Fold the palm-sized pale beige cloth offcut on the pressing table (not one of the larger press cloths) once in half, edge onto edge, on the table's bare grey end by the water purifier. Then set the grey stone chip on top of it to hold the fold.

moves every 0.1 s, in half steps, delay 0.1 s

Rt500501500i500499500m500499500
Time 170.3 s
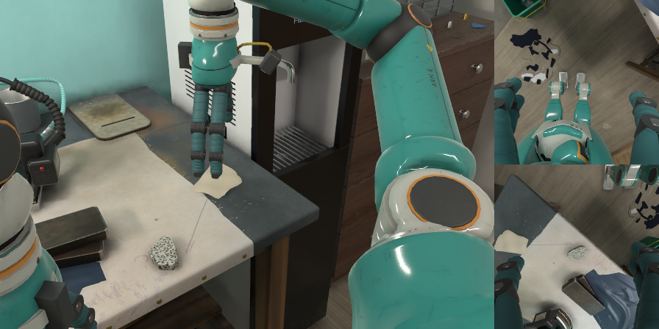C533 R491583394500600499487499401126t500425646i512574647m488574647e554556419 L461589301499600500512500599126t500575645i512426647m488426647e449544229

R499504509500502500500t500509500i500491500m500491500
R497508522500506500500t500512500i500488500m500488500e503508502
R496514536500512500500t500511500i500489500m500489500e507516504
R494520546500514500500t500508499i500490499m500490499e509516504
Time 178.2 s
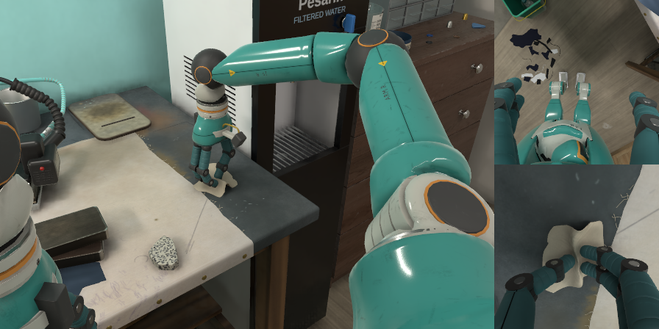C533 R483641453498600498435497424005t500490644i512512645m488512645e548566422 L461589301499600500512500599126t500575645i512426647m488426647e449544229

R503510502
Rt500504499i500496499m500496499
hold
R505510503
Rm500496499
Rt500504498i500496499
hold
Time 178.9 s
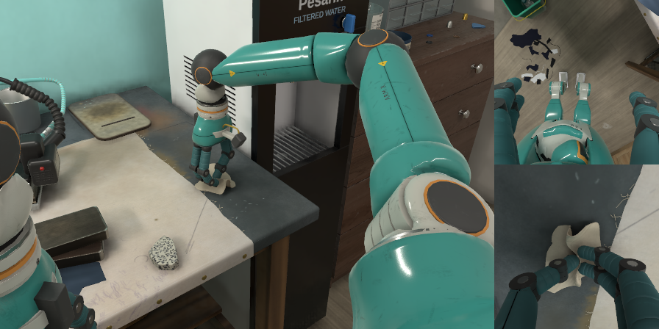C533 R483641453498600498435497424000t500494642i512509644m488509644e548566422 L461589301499600500512500599126t500575645i512426647m488426647e449544229

hold
R501504503t500502500i500497500m500497500
R503502502t500501500i500498500m500498500
R505492503502502497500t500500501i500499500m500499500
R505476503505502496500
R503458502512502489500i500499500m500499500
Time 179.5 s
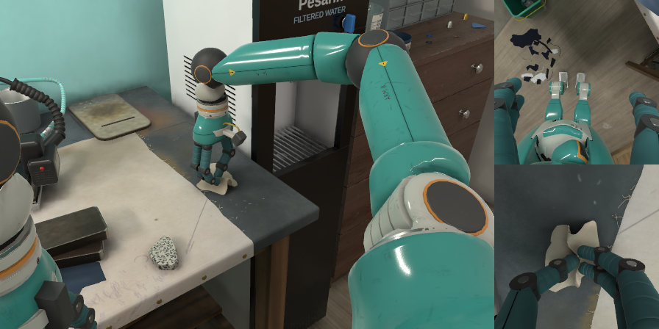C533 R484640454499600499434499425000t500493643i512509645m488509645e549567422 L461589302499600500512500599126t500575645i512426647m488426647e449544229

R505448503520504480500
R506452506531508470500
R509462508539510463500
R512474510541510460500i500499500
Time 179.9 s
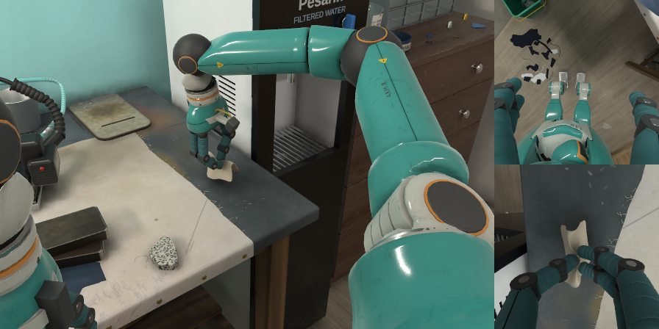C533 R486630455516597516433523429000t500493644i512509645m488509645e546565422 L461589301499600500512500599126t500575645i512426647m488426647e449544229

R514482512541510460500
R516490513541508460500m500499500
R517498514539508459500
R516502515538508460500
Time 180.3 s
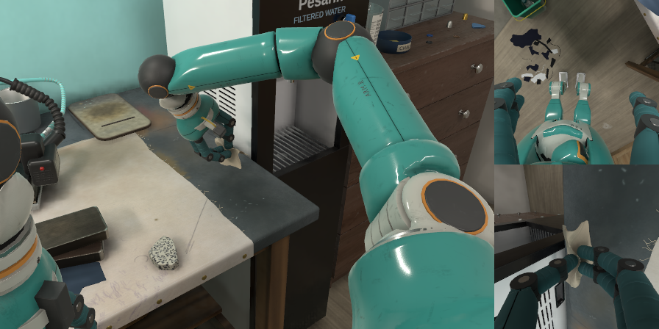C533 R490627458545579540442561446000t500493644i512509645m488508645e535563420 L461589301499600500512500599126t500575645i512426647m488426647e449544229

R516506515533508464500e434494480
R516508513526506472500e443494481
R512504510520506480500e452494482
R508504506510504488500
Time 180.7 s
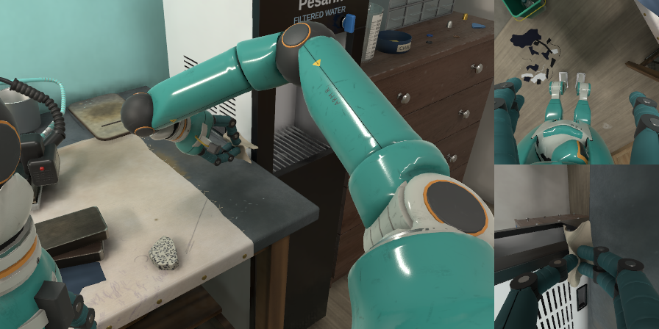C533 R494628462565555552457583465000t500493644i512509645m488508645e522562417 L461589301499600500512500599126t500575645i512426647m488426647e449544229

R502502501503500495500
hold
R500500500
hold
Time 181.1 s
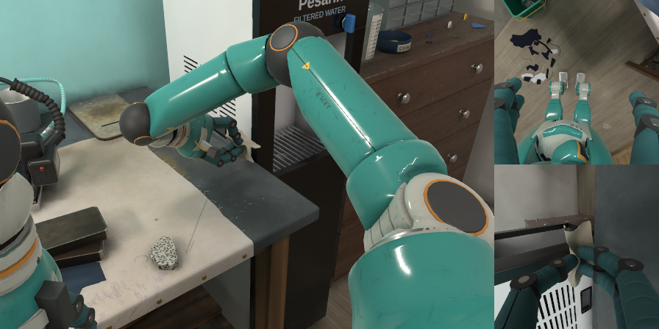C533 R495628462567551554460586468000t500493644i512509645m488508645e518562415 L461589301499600500512500599126t500575645i512426647m488426647e449544229

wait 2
R488508492499500502500
R477516485e471496486
R469520477498500503500e468496484
R470520476494500508500e479496488
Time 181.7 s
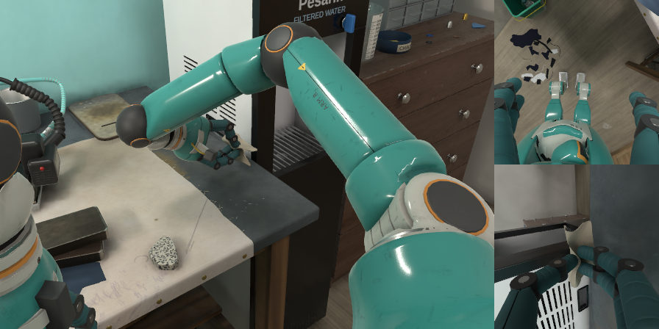C533 R492630461567552553460586467000t500493644i512509645m488508645e515561414 L461589301499600500512500599126t500575645i512426647m488426647e449544229

R472520477488500514500
R473520480484500521500
R476520482476500530500
R482518483469500537500
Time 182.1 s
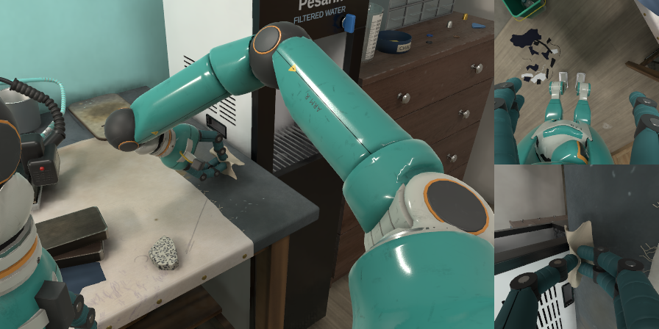C533 R486634455561562549452579462000t500493644i512509645m488508645e512561413 L461589301499600500513500599126t500575645i512426647m488426647e449544229

R489518488464498543500
R491516492463498545500
R493512496462500547500
R495510497460500546500
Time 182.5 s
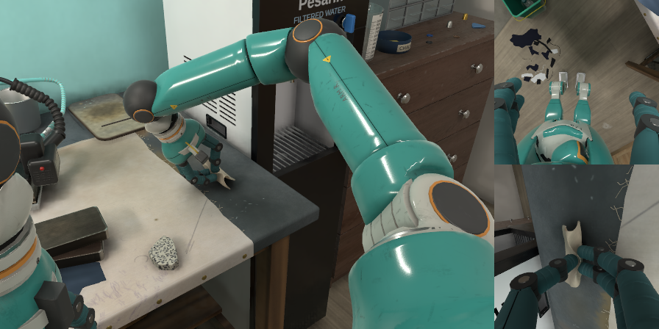C533 R482638452538587531432549445000t500493644i512509645m488508645e527561418 L461589301500600500512500599126t500575645i512426647m488426647e449544229

R499510497462500542500
R501508498469500537500
R502506501477500528500
R502502501484500521500i500499500
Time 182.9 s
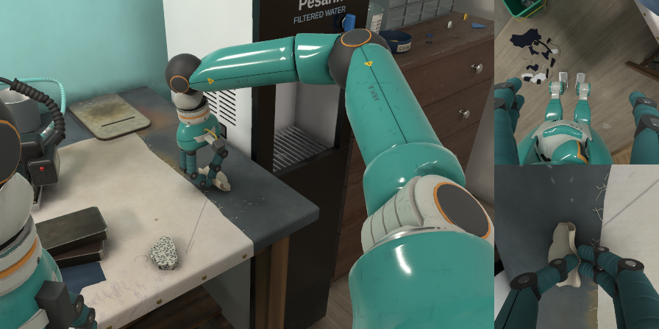C533 R480640451508599506422510438000t500493644i512509645m488508645e543567422 L461589301500600500512500599126t500575645i512426647m488426647e449544229

R502500501491500511500t500499500i500500501m500501500
R500500500t500495501i500503501m500503501
Rt500493502i500504501m500504501
Rm500504501
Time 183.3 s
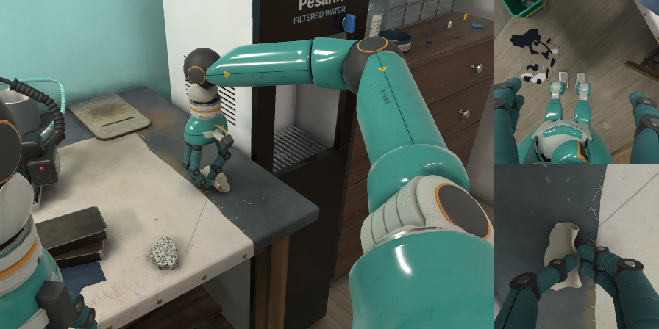C533 R480640451498600498422498438001t500492644i512509646m488509646e548569423 L461589301499600500512500599126t500575645i512426647m488426647e449544229

hold
Rt500495500i500504500m500504500
Ri500504500m500504500
R500496500
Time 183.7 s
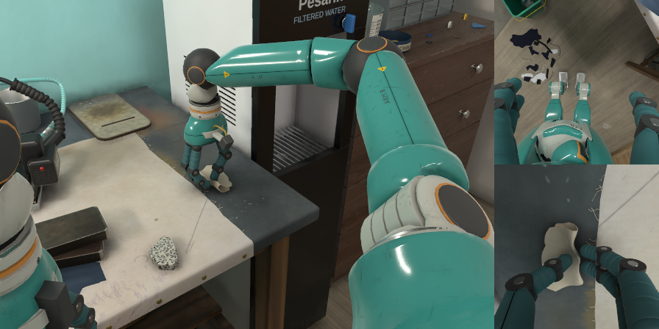C533 R480640451499600498422498438010t500486646i512513647m488513646e548569423 L461589301499600500512500599126t500575645i512426647m488426647e449544229

R500488500t500494500i500506500m500506500
R500478500t500496500i500504500m500504500
R500466500t500489500i500511500m500511500
R500456500t500497500i500504500m500504500
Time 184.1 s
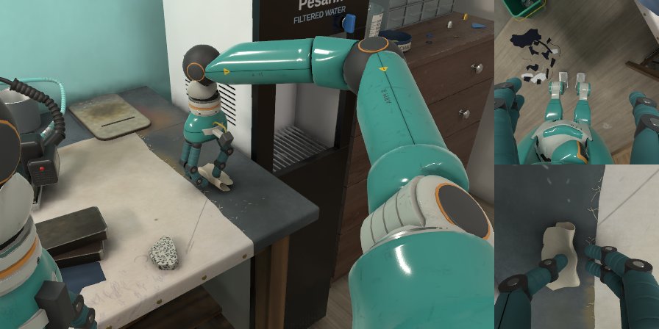C533 R480638451499600499422498437022t500479645i512519647m488519646e548570423 L461589301499600500512500599126t500575645i512426647m488426647e449544229

R500454500t500490500i500510500m500511500
R500462500i500508500
R500478500
hold
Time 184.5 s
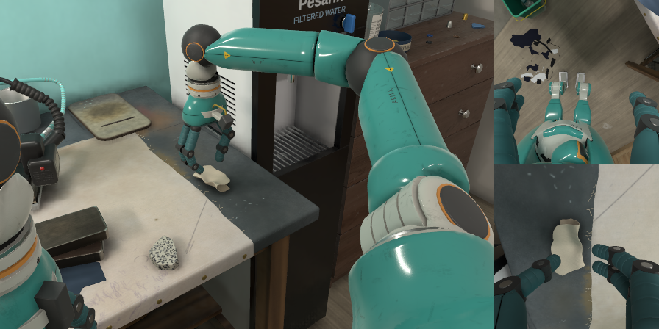C533 R480629451498600499422498437041t500470646i512528647m488529647e549570423 L461589301499600500512500599126t500575645i512426647m488426647e449544229

hold
hold
R493498478500502500500t500496500i500504500m500504500
R486494455t500495500i500505500m500505500
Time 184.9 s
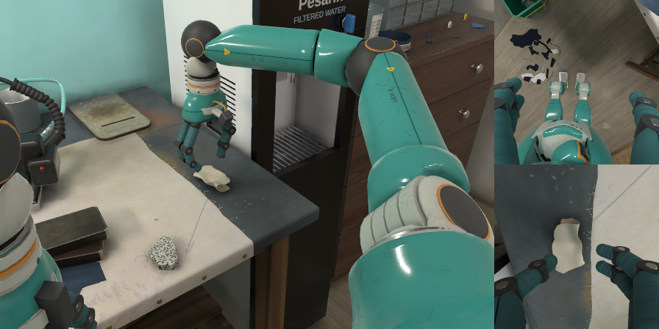C533 R480628451499600499422498438047t500467646i512532647m488532646e549570423 L461589301499600500512500599126t500575645i512426647m488426647e449544229

R480494436502504501500
R476494424502506501500
R474496413500506500500
R471498409498504499500
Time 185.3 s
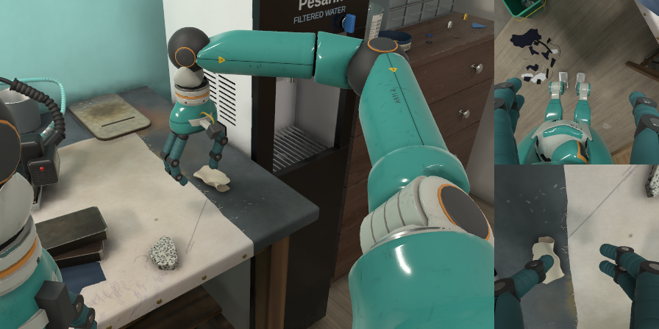C533 R476626436498600500420499440056t500463645i512536647m488536646e549570423 L461589301499600500512500599126t500575645i512426647m488426647e449544229

R471500409500504500500
R471502409500504500500
R473506410500504500500
R472512415500506500500
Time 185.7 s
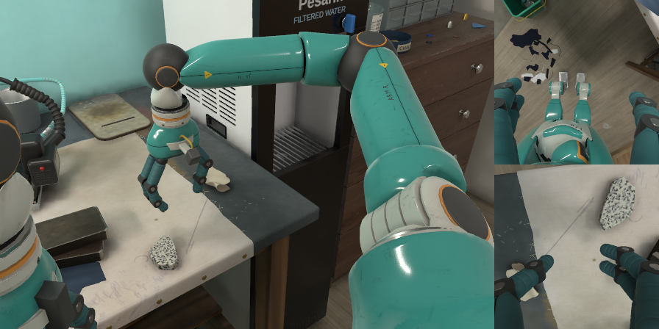C533 R470627417499600500418499443056t500463645i512536647m488536646e545567422 L461589301499600500512500599126t500575645i512426647m488426647e449544229

R476516427
R482520440499504502500
R487522458
R490520472498502499500
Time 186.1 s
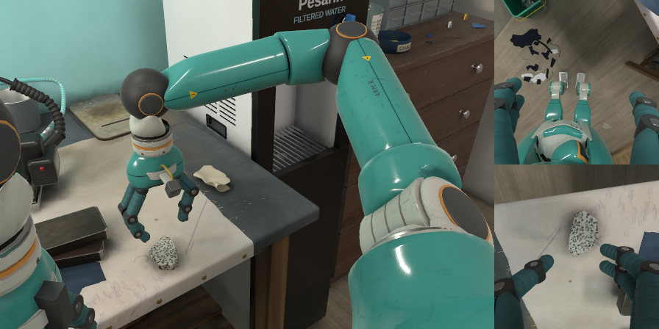C533 R465630402499600500416499446056t500463645i512536647m488536646e537563421 L461589301499600500512500599126t500575645i512426647m488426647e449544229

R495512485
hold
hold
hold
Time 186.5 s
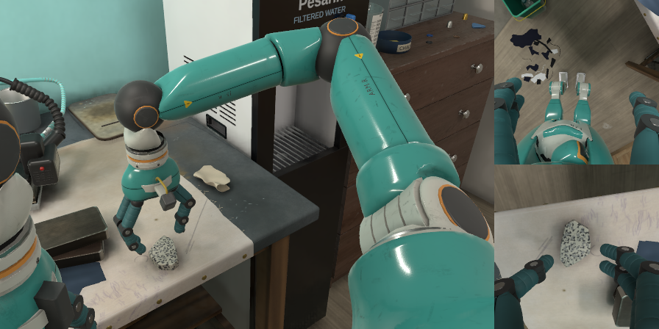C533 R464633399500600500416500446056t500463645i512536647m488536646e534562420 L461589301499600500512500599126t500575645i512426647m488426647e449544229

hold
hold
R500502500
R501506498
R502510497
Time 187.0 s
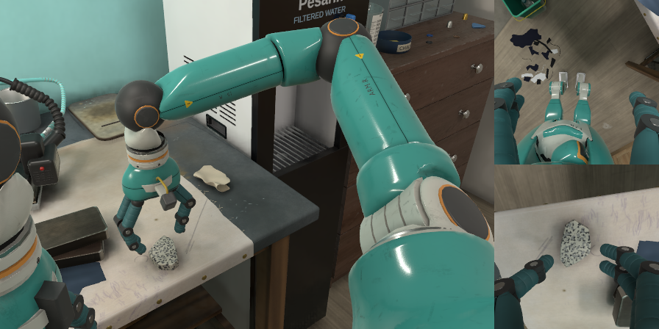C533 R464633399500600500416500446056t500463645i512536647m488536646e534562420 L461589301499600500512500599126t500575645i512426647m488426647e449544229

R502512497502500501500
R504512498
R504510498
R502510497
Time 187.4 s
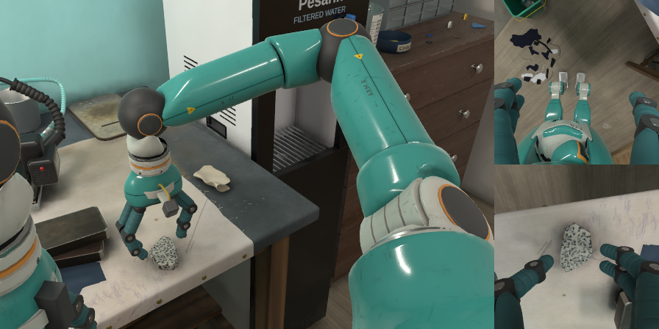C533 R465635398500600500416500446056t500463645i512536647m488536646e534562420 L461589301499600500512500599126t500575645i512426647m488426647e449544229

R501512498
R500512500
R500512500
R500512500
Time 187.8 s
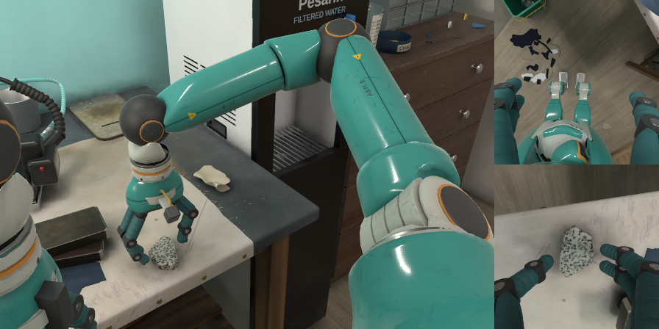C533 R465638398500600500416500446056t500463645i512536647m488536646e534562420 L461589301499600500512500599126t500575645i512426647m488426647e449544229

R500512500
R500510500
R500510500
R500512500
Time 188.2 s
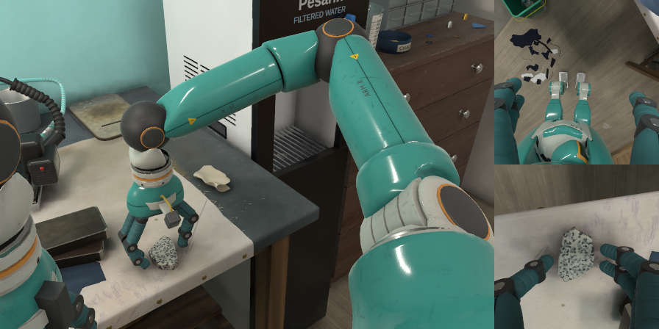C533 R465640398499600500416500446056t500463645i512536647m488536646e533562420 L461589301499600500512500599126t500575645i512426647m488426647e449544229

R500512500
R502500501
hold
hold
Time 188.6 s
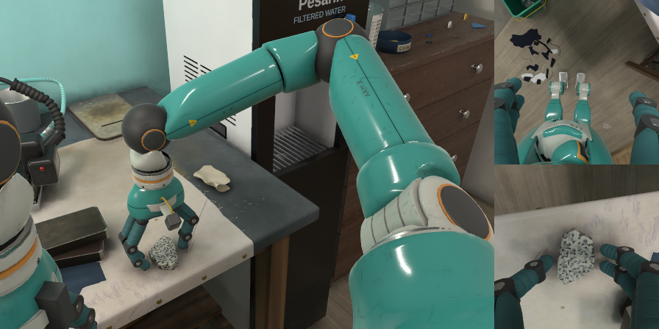C533 R465641398499600500416499446056t500463645i512537646m488536646e533562420 L461589301499600500512500599126t500575645i512426647m488426647e449544229

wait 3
R499500502t500503500i500497500m500497500
Rt500504500
Rt500507499i500495499m500495499
Rt500510498i500492499m500492499
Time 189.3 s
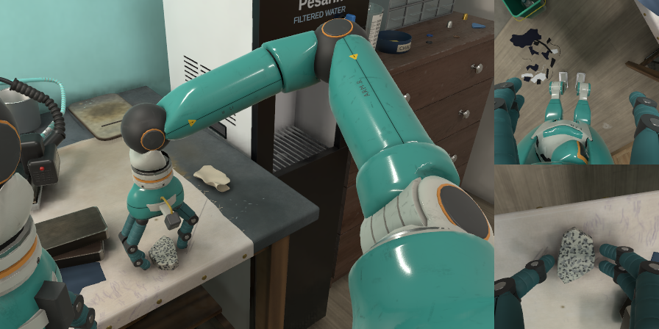C533 R465641398499600500416500446053t500465646i512535647m488535646e533562420 L461589301499600500512500599126t500575645i512426647m488426647e449544229

Rt500503500i500496500m500497500
Rt500504501i500496501m500496501
Rt500501500i500500501m500500501
Rt500505499i500497500m500497500
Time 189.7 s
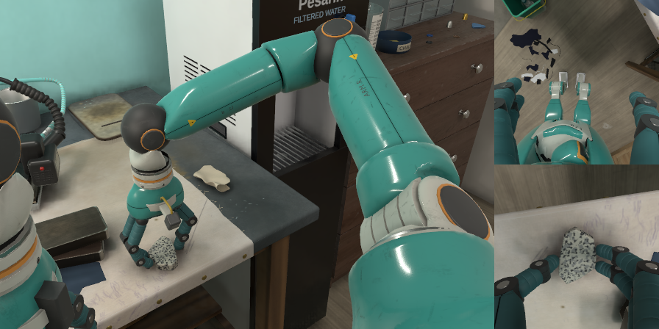C533 R465641398499600500416500446043t500470645i512530646m488530646e533562420 L461589301499600500512500599126t500575645i512426647m488426647e449544229

R500500500t500508498i500494499m500494499
Rt500508498i500494498
Rt500509498i500492498m500492498
Rt500509498
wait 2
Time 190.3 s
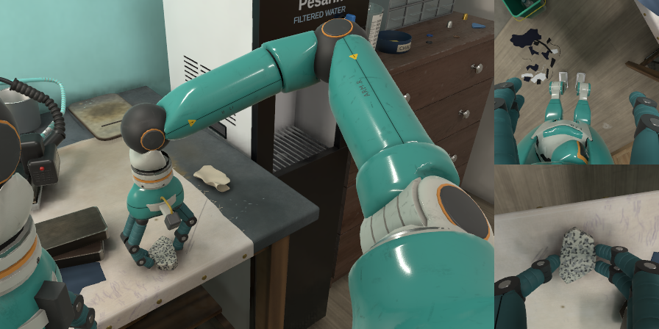C533 R465641398499600500416500446040t500472645i512529646m488529646e533562420 L461589301499600500512500599126t500575645i512426647m488426647e449544229

R501482503
R502466508500498500500
R508454524500494500500
R515450543500490500500
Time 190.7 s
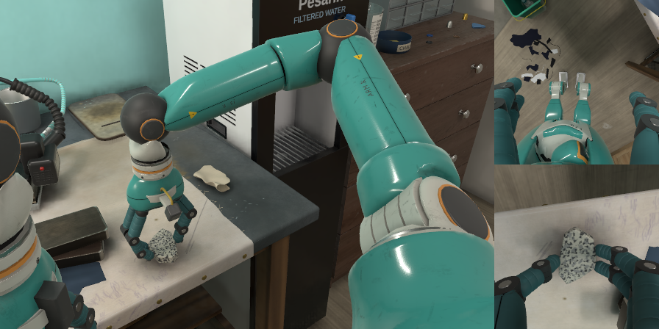C533 R465636400499600500416500445040t500472645i512529646m488529646e535562420 L461589301500600500512500599126t500575645i512426647m488426647e449544229

R521458566498484499500
R525470586499482497500
R528480595501482498500
R530488596501482498500
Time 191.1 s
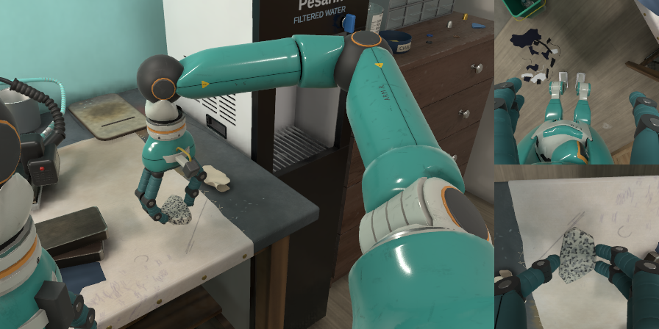C533 R470628415500600500423500436040t500472645i512529646m488529646e543567422 L461589301500600500512500599126t500575645i512426647m488426647e449544229

R529494598501480498500e525514502
R529496598501480498500e519508500
R528500595500480500500e514504500
R529504591500482500500e509506501
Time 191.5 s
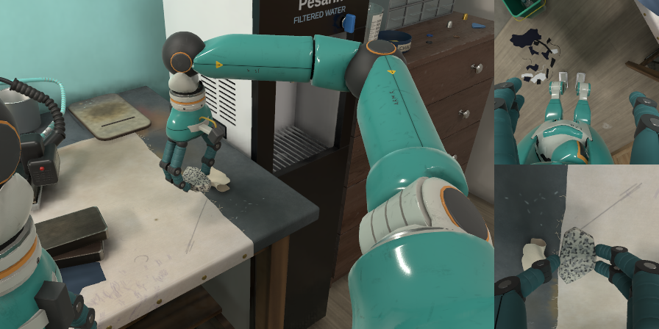C533 R476627436500600500433500426040t500472645i512529646m488529646e549571423 L461589301500600500512500599126t500575645i512426647m488426647e449544229

R524508580501484498500
R519514565501486498500
R512520544503488499500
R507522526502492501500
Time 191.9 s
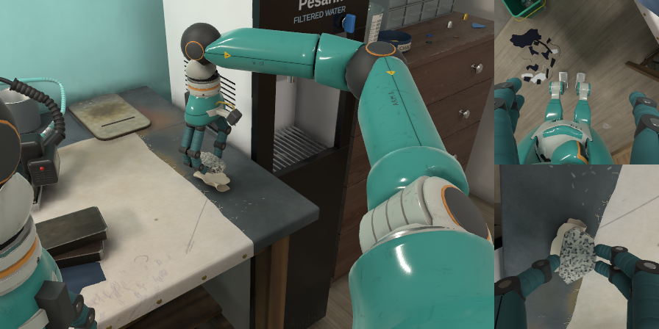C533 R481629452500600499442499419040t500472645i512529646m488529646e549572423 L461589301499600500512500599126t500575645i512426647m488426647e449544229

R504514512
hold
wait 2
R500502500
R500508500501498498500
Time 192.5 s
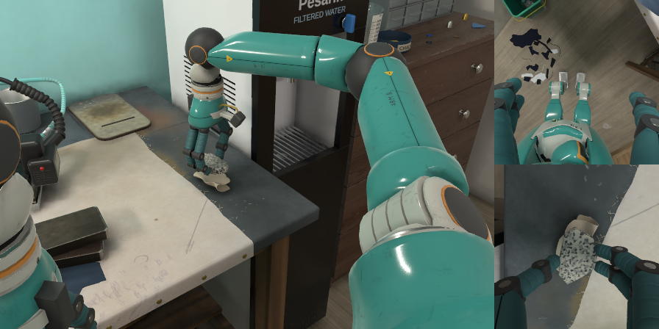C533 R482632454499600500444499417040t500472645i512529646m488529646e549572423 L461589301499600500512500599126t500575645i512426647m488426647e449544229

R500510500
R500510500
R502510501
R502512501
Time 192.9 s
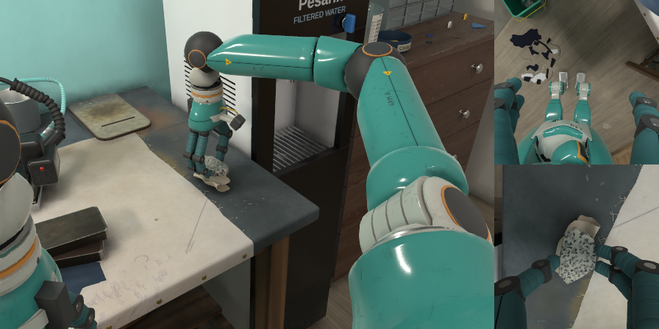C533 R482634454500600500445500417040t500472645i512529646m488529646e549572423 L461589301499600500512500599126t500575645i512426647m488426647e449544229

R500512500
R500510500
R500510500
R500510500
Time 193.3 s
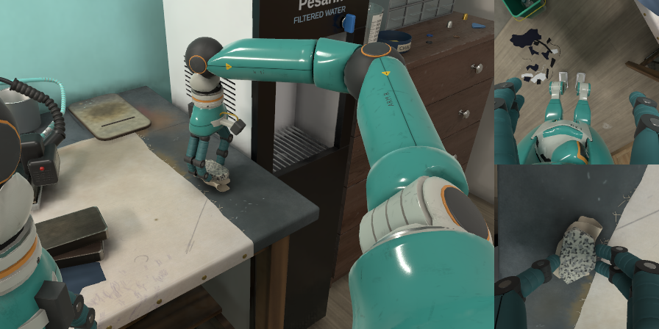C533 R482636454500600500445500417040t500472645i512529646m488529646e549572423 L461589301499600500512500599126t500575645i512426647m488426647e449544229

R500510500
R500510500
R500510500
R500510500
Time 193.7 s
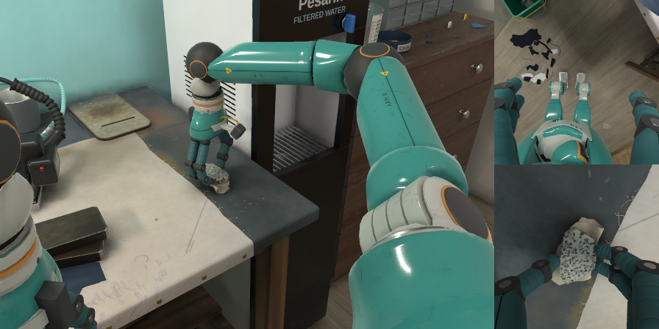C533 R482639454500600500445500417040t500472645i512529646m488529646e549572423 L461589301499600500512500599126t500575645i512426647m488426647e449544229

R500510500
R500510500
R499510502
R500500500
